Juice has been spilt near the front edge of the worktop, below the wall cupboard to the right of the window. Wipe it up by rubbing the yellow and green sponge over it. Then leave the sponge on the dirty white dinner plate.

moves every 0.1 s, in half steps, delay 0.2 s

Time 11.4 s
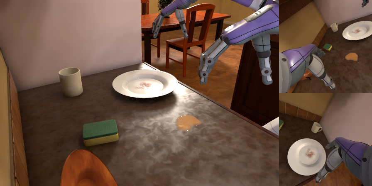C529 R528547451500600500404500526096t515488623i521606624m504606625r487607622e584505513 L545543345500600500596500473096t515512623i521394624m504394625r487393622e619546320

hold
L486506504500498500500
L467514511
L442522518500494500500
L420530525500490500500
L406538529500486500500
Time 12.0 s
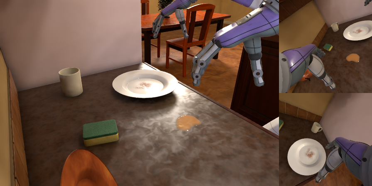C529 R528547450500600500404500526096t515488623i521606624m504606625r487607622e584505513 L539546347500600500597500475096t515512623i521394624m504394625r487393622e616543320

L401540531499482502500
L403538529500480503500
L400540532500478503500
L401540531500478503500
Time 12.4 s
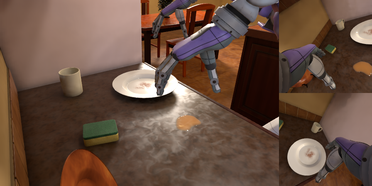C529 R528547450500600500404500526096t515488623i521606624m504606625r487607622e584505513 L519554353501600500599499487096t515512623i521394624m504394625r487393622e605535322

L401538531499478502500
L401538531499476502500
L399540531500476503500e420470549
L401542531500478503500e417480558
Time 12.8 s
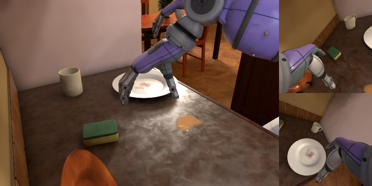C529 R528546450500600500404500526096t515488623i521606624m504606625r487607622e584505513 L498562359501600500600499503096t515512623i521394624m504394625r487393622e589525329

L404544531500480503500e417490565
L411546529500482503500
L424550524500484503500
L439548518499488502500
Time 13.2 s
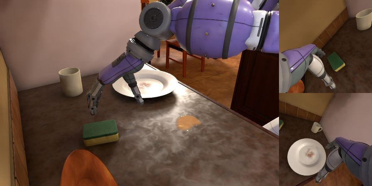C529 R528547451500600500404500526096t515488623i521606624m504606625r487607622e584505513 L479571366501600500598499518096t515512623i521394624m504394625r487393622e573523342

L456540514499492502500
L474526509
L489512504500498503500
hold
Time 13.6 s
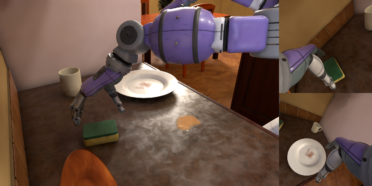C529 R528547451500600500404500526096t515488623i521606624m504606625r487607622e584505513 L469579369501600500597499524096t515512623i521394624m504394625r487393622e564524352

hold
L500518500
L500536500
L500548500
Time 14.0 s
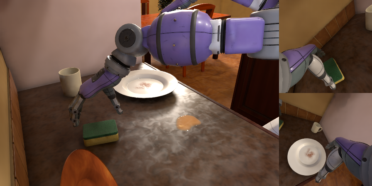C529 R528546451500600500404500526096t515488623i521606624m504606625r487607622e584505513 L468581369500600500597500524096t515512623i521394624m504394625r487393622e564525352

L500546500
L500540500500498500500
L500528500
L499514502e499498504
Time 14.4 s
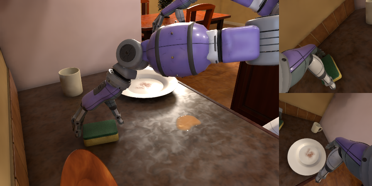C529 R528547450500600500404500526096t515488623i521606624m504606625r487607622e584505513 L468590369500600500597500525096t515512623i521394624m504394625r487393622e563528352

L500504500
hold
Lt500498501i500503501m500503500r500503500
Lt500492501i500508501m500508500r500508500
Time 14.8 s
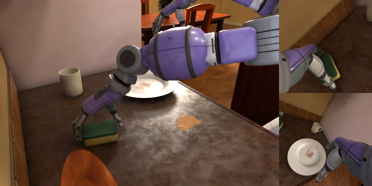C529 R528547451500600500404500526096t515488623i521606624m504606625r487607622e584505513 L468592369500600500597500525096t515512623i521394624m504394625r487393622e563528353

Lt500489501i500511501m500512500r500512500
Lt500488500i500512500m500512500r500512500
Lt500495501i500502500m500501500r500506500
Lt500488501i500505501m500502500r500505500
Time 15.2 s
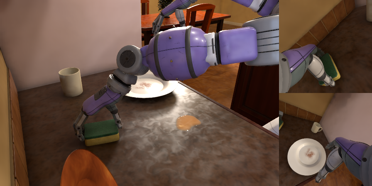C529 R528547451500600500404500526096t515488623i521606624m504606625r487607622e584505513 L468592369500600500597500525085t515504624i521404625m504404625r487404622e563528353

Lt500483501i500509501m500504500r500505500
Lt500482501m500506500
hold
Lt500487500i500507500m500504500r500504500
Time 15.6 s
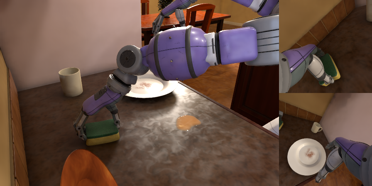C529 R528547451500600500404500526096t515488623i521606624m504606625r487607622e584505513 L468592369500600500597500525073t516496625i521409626m504407625r487408621e563528353

Lm500504500r500504500
Li500507500r500504500
Lm500504500r500505500
L500498500t500495500i500504500m500503500r500505500
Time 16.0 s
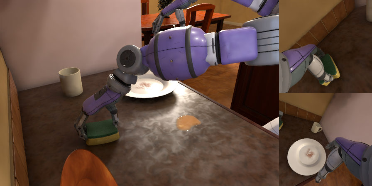C529 R528547451500600500404500526096t515488623i521606624m504606625r487607622e584505513 L468592369500600500597500525068t516493625i521411626m504409625r487410621e563528353

L500480500500504500500t499497500i500502500m500502500r500505500
L504458501500508500500t499498500m500501500
L524440505500516500500t499497500i500501500
L550436512500524500500t500497500
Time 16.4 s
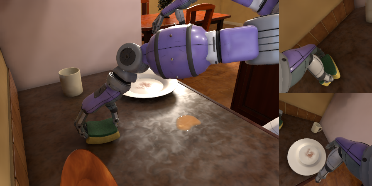C529 R527547451500600500404500526096t515488623i521606624m504606625r487607622e584505513 L469588369500600500597500522070t515496625i521411625m504410625r487413621e564526352

L575456515500528500500
L592480519501528498500t500496500
L599496520501528498500
L602500523501530498500
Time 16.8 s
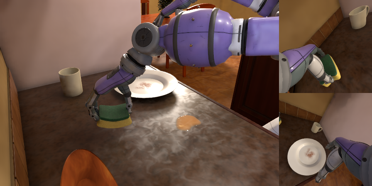C529 R528547451500600500404500526096t515488623i521606624m504606625r487607622e584505513 L483578372499600500600501504073t516498624i521410625m504410625r487413621e575523340

L601500524501530498500
L601502521500528497500
L604504521500528497500
L601508521500530497500
